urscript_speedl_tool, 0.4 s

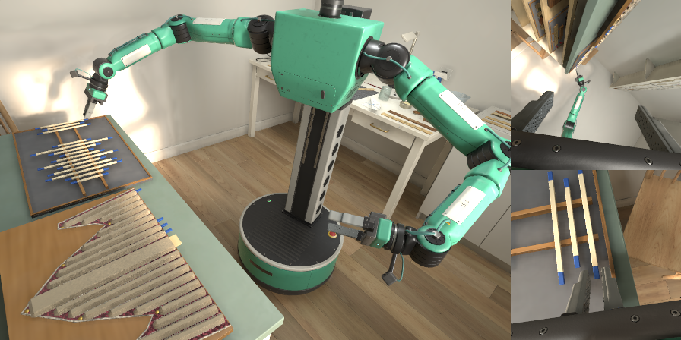R -666 585 1160, -40 86 -30, -60 0 80, 16. L 230 501 514, -93 8 36, -27 -82 -50, 110. Base. Camera 628, 5 57 82, 100 -8 0

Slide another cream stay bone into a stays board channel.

speedl(in_tool([-0.013, 0.002, 0.027, 0.00, 0.00, 0.00]), a=5) # right
rq_move(218) # right
speedl(in_tool([0.000, 0.000, 0.000, 0.00, 0.00, 0.00]), a=5) # left
rq_move(0) # left
set_base([0.000, 0.000, 0.000])
